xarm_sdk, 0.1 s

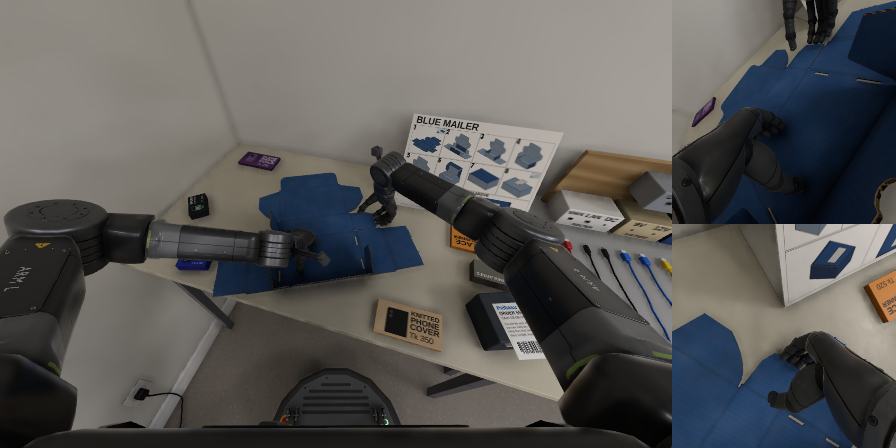R 608 -110 836, 6 54 -84, 23 -82 -51, 54, tips 15 13 124, 21 80 125, 4 83 126, -13 81 122, -27 83 109. L 450 85 817, 2 0 -100, -96 27 -2, 84, tips 14 3 124, 21 -96 125, 4 -96 125, -12 -96 122, -28 -94 107. Base. Head 0 49. Camera 77 0 1409, 65 0 -76, 0 -100 0
right.set_servo_cartesian([607.6, -110.2, 835.7, -148.5, -10.1, 9.7])
right.set_gripper_position(476)
right.move_thumb(15.0, 12.9, 124.4)
right.move_index(20.7, 79.9, 125.5)
right.move_middle(4.1, 83.4, 125.5)
right.move_ring(-12.5, 81.2, 121.9)
right.move_little(-27.2, 83.2, 109.3)
left.set_servo_cartesian([449.8, 84.5, 816.6, -179.0, 0.1, -105.7])
left.set_gripper_position(741)
left.move_thumb(14.4, 2.8, 124.2)
left.move_index(21.3, -96.0, 125.4)
left.move_middle(3.8, -95.8, 125.3)
left.move_ring(-12.3, -96.0, 121.8)
left.move_little(-27.6, -93.9, 107.4)
base.move(0.0, 0.0, 0.0)
head.move(-0.1, 48.6)

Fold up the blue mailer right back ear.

right.set_servo_cartesian([607.5, -106.0, 846.2, -147.9, -10.0, 9.7])
right.set_gripper_position(446)
right.move_index(20.6, 79.7, 125.5)
right.move_middle(4.1, 75.4, 124.5)
right.move_ring(-12.6, 81.4, 121.9)
left.set_servo_cartesian([448.0, 85.7, 802.3, -179.5, -0.1, -105.6])
left.set_gripper_position(609)
left.move_thumb(18.4, -7.2, 126.1)
left.move_index(21.3, -96.1, 125.4)
left.move_middle(5.8, -103.9, 126.1)
left.move_little(-28.2, -96.6, 105.8)
head.move(0.0, 48.6)
